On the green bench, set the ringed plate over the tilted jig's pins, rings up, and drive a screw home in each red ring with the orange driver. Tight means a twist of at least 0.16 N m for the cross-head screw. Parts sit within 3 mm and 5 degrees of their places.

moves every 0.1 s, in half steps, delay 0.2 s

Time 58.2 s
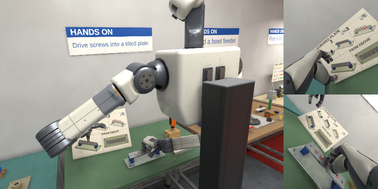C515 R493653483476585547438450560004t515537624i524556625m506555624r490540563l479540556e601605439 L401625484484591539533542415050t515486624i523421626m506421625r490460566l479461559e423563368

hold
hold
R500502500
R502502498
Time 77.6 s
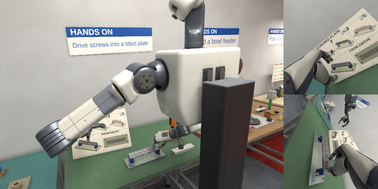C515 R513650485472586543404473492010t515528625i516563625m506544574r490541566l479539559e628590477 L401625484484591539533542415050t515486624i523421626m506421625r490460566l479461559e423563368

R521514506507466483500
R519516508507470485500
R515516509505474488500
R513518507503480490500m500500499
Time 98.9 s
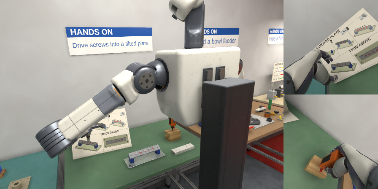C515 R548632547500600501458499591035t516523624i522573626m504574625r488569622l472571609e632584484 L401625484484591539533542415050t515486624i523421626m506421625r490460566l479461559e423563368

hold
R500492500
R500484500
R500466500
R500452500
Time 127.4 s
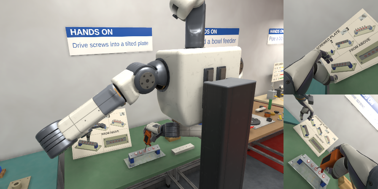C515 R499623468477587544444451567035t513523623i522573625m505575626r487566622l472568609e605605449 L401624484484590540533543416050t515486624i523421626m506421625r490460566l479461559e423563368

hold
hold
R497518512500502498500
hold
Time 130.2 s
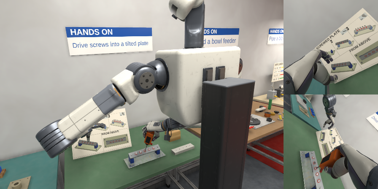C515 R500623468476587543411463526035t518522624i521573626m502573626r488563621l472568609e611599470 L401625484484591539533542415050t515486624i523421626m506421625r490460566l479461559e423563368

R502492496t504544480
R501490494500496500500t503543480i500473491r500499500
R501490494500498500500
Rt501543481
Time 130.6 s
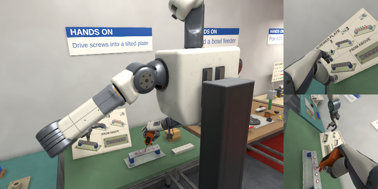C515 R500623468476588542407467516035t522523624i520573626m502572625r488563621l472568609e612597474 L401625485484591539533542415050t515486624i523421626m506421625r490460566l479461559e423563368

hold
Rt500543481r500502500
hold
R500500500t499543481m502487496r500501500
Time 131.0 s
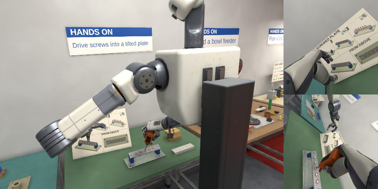C515 R500622468476588542407467515035t521523624i521573626m502572625r488562621l472568609e612597475 L401625484484591539533542415050t515486624i523421626m506421625r490460566l479461559e423563368

R500502500t499543481r500497499
hold
R502498500
R502494500t500543481m500485494r500500501
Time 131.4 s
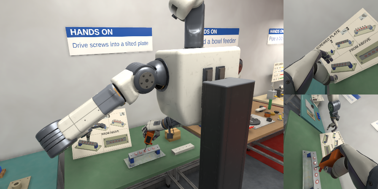C515 R500622468476588541407467515035t520523624i521573626m503573626r488564621l472568609e612597475 L401625484484591539533542415050t515486624i523421626m506421625r490460566l479461559e423563368

hold
Rr500502501
Rr500503500
hold
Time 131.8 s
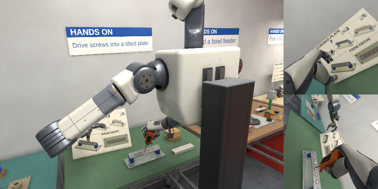C515 R500622468476588541407467515035t515523624i521573626m503574626r487562621l472568609e612597475 L401625484484591539533542415050t515486624i523421626m506421625r490460566l479461559e423563368

Rt503542482i499473492r501500500
R498498498498506502500m501483494r501495499
R495496494497514506500
R491494491495524510500r500498499
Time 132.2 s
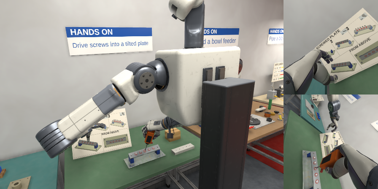C515 R500622468476588541407467515036t513523624i521573626m503575626r488564621l472568609e612597475 L401625484484591539533542415050t515486624i523421626m506421625r490460566l479461559e423563368

R489492487493530513500r500502500e480522450
R485492487493532515500
R479494488493534515500r500498500
R477496488493534515500i499474492r500495499
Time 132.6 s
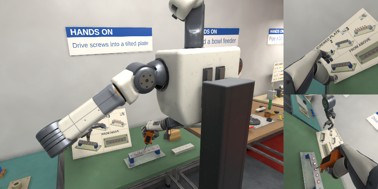C515 R499621466477588542412463529036t513523624i521573626m504575626r488563621l472568609e610600467 L401625484484591539533542415050t515486624i523421626m506421625r490460566l479461559e423563368

R479496488493534515500
R483496489493534515500r500501500
R485498491493532515500r500504501
R490498495495526512500
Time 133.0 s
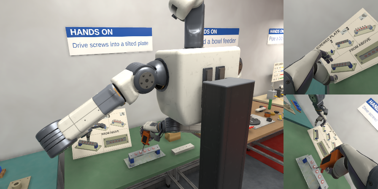C515 R495621464478588543426456550036t512523624i521572626m504575626r487561621l472568609e603604455 L401625484484591539533542415050t515486624i523421626m506421625r490460566l479461559e423563368

R494498497497518508500r500499500
R498498498498510504500
hold
Rt507542482r500501500
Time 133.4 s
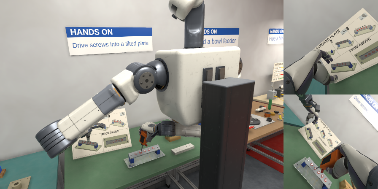C515 R492621463478587543440453565036t511523624i521572626m504575626r487564621l472568609e598605446 L401625484484591539533542415050t515486624i523421626m506421625r490460566l479461559e423563368

hold
hold
Rr501498499
hold
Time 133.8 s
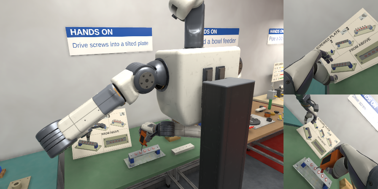C515 R492621463478587543442453566036t512523624i521572626m504575626r487563621l472568609e597605445 L401625484484591539533542415050t515486624i523421626m506421625r490460566l479461559e423563368

hold
hold
R500498500502500502500
R500500500
R500504502
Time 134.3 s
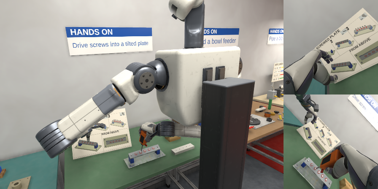C515 R492621463478587543441453566036t512523624i521572626m504575626r488562620l472568609e598605445 L401625484484591539533542415050t515486624i523421626m506421625r490460566l479461559e423563368

R498506502e499500510
R498504502
R498502502
hold
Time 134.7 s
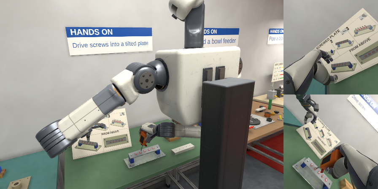C515 R492621464478587544442452565036t512523624i521572626m504575626r488562620l472568609e598605446 L401625484484591539533542415050t515486624i523421626m506421625r490460566l479461559e423563368

hold
hold
R500500500
R498506502
R499510506
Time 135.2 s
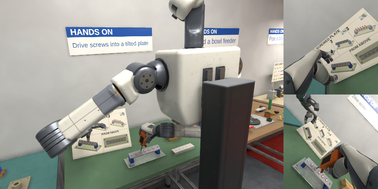C515 R492622464478587544442452565036t512523624i521572626m504575626r488562620l472568609e597605447 L401625484484591539533542415050t515486624i523421626m506421625r490460566l479461559e423563368

R499514508
R499514508
R497516510
R497516510
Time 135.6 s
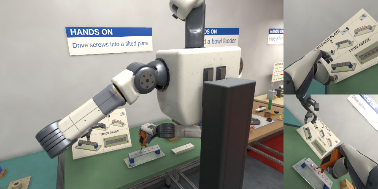C515 R492622464477587544442451565036t512523624i521572626m504575626r488562620l472568609e597605447 L401624484484590540533543416050t515486624i523421626m506421625r490460566l479461559e423563368

hold
R499518512
hold
R499516510500502500500
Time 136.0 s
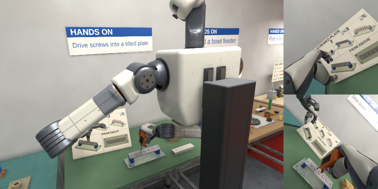C515 R491622464477587544442451565036t512523624i521572626m504575626r488562620l472568609e597605447 L401624484484590539533543416050t515486624i523421626m506421625r490460566l479461559e423563368

R499516510
R497518510
R497518512
hold
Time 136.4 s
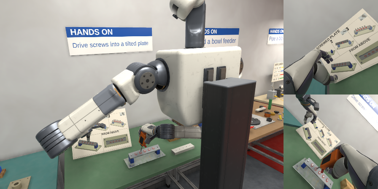C515 R492623464477586545443451566036t512523624i521572626m504575626r488562620l472568609e597605447 L402624484484590540533543416050t515486624i523421626m506421625r490460566l479461559e423563368

Rt507542482r500498500
hold
hold
R499518512r500502501
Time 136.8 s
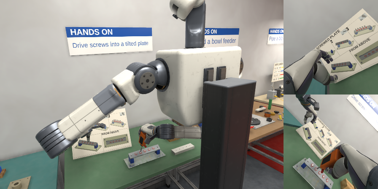C515 R491623464477586545443451566036t512523624i521573626m504575626r488562620l472568609e597605447 L402624484484590540533543416050t515486624i523421626m506421625r490460566l479461559e423563368

R499518512498502498500
hold
R497518512
hold
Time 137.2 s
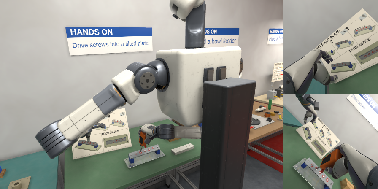C515 R491623464477587544443451566036t513523624i521573626m504575626r488563621l472568609e597605447 L402624484484590540533543416050t515486624i523421626m506421625r490460566l479461559e423563368

hold
hold
R499518514500502500500
hold
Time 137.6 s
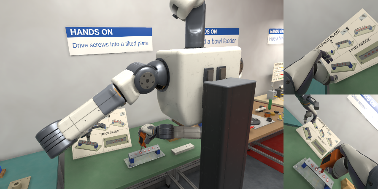C515 R491623464477587544443451566036t513523624i521573626m504575625r488563621l472568609e597605447 L401624484484590540533543416050t515486624i523421626m506421625r490460566l479461559e423563368

hold
R499518512
hold
R499518512
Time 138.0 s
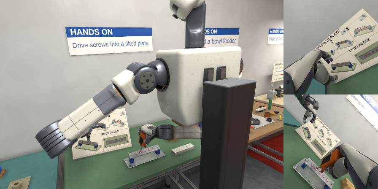C515 R491624464477586544444451566036t513523624i521573626m504575625r488563621l472568609e597605446 L402624484484590540533543416050t515486624i523421626m506421625r490460566l479461559e423563368

hold
R499518514t515541482i499476492m499480494r500496498
R500500504500500500500t520542483i499479493r500493497
R502498504498502500500t525542483i498482494r501491497
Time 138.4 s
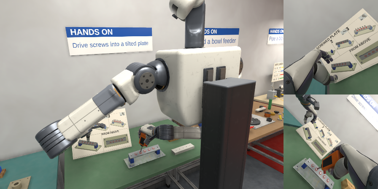C515 R491624464476586545443450566034t500524622i522569625m506577626r487566622l472568609e597605447 L401624484484590540533543416050t515486624i523421626m506421625r490460566l479461559e423563368

Rt527543482m497479494
Rt528544482r501494498
Rt529544481r501495498
R502502502500500500500
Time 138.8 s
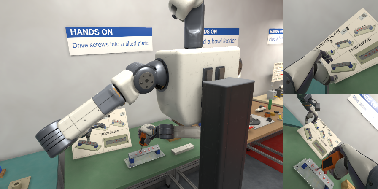C515 R490624464476587544442451565034t499523622i522568625m506577626r487564621l472568609e597605447 L401625485484591539533542415050t515486624i523421626m506421625r490460566l479461559e423563368

R504500502503488494500
R504500502505476488500
R506500501507470483500t528545480i498481494
R506498501507468483500m498480494r500497499
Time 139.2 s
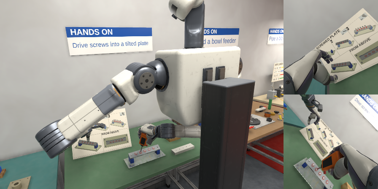C515 R491624464476586544435452559035t503523623i522569625m505576626r487563621l472568609e599605449 L401625484484591539533542416050t515486624i523421626m506421625r490460566l479461559e423563368

R504498502507468485500i498478493m499481494r500499500e515488555
R502498502505472488500m499482494r499502501
R502498502i498476492r500503501
R500498500
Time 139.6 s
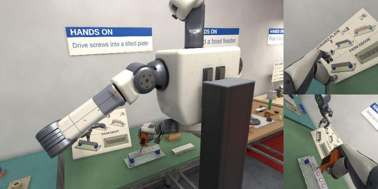C515 R492623465476587543418458539036t513522624i522571626m504575626r487561620l472568609e602603459 L401625484484591539533542415050t515486624i523421626m506421625r490460566l479461559e423563368

R500498500500502502500t514545479m500484495
Rr501499500
hold
R500498500500498498500
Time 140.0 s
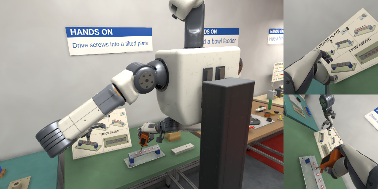C515 R492623465476587542415460534036t516522624i522572626m503574626r487563621l472568609e603602463 L401625484484591539533542415050t515486624i523421626m506421625r490460566l479461559e423563368

R500498500502490496500t512545479
R500498500503486494500r500501500
R502498500503484494500
R502496498501486494500t509545480m500486495
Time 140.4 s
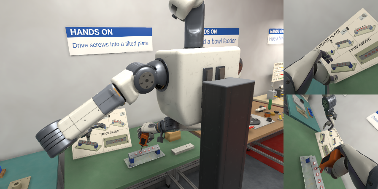C515 R492623465476587542412462528036t518522624i522572626m503573626r488562621l472568609e603602465 L401625484484591539533542415050t515486624i523421626m506421625r490460566l479461559e423563368

R502494498502490496500t507544480r500499500
R502492496502494498500
R501490494500494498500t504543480i499473491
Rt503543481m501487496r500501500
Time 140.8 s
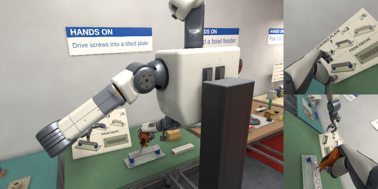C515 R493623465476588542408466519035t521523624i521573626m502573625r488562621l472568609e604600470 L401625485484591539533542415050t515486624i523421626m506421625r490460566l479461559e423563368

hold
Rt501543481
Rt500543481r500499500
hold
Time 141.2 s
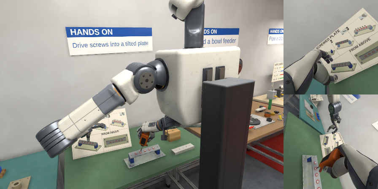C515 R493622464476588541407467517035t521523624i520573626m502572625r488563621l472568609e604600471 L401625484484591539533542415050t515486624i523421626m506421625r490460566l479461559e423563368

R500496498502500500500
R500500500502496498500t500543481m502487495r500501500
R500502502502492496500
R500504504502490496500t499543481
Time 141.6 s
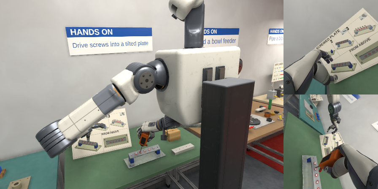C515 R493622464476588542407466517035t520523624i520573626m502573626r488562621l472568609e604600471 L401625484484591539533542415050t515486624i523421626m506421625r490460566l479461559e423563368

R500500502502490496500t499543481m501486495r500498500
R502496498502492496500m501485495r500496499
R504494498502494496500
R502494498i500474492r500501500
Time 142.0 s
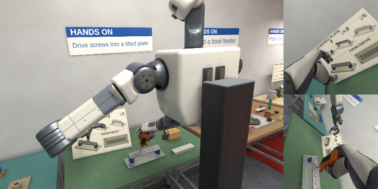C515 R492623465476588541405469511035t515523624i520573626m503574626r488563621l472568609e604599474 L401625484484591539533542415050t515486624i523421626m506421625r490460566l479461559e423563368

Rm501483494r500504501
hold
Rt503542482r501498499
Rr501495498
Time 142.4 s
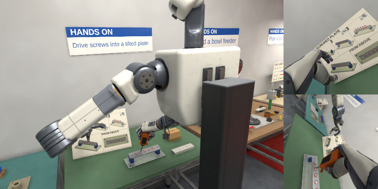C515 R493622464476588541405470508036t513523624i522573626m504575626r488564621l472568609e603598475 L401625484484591539533542415050t515486624i523421626m506421625r490460566l479461559e423563368

R500498498500506502500
R498496496499514506500
R493494493495524510500r500498500
R489492491493530515500e486520449
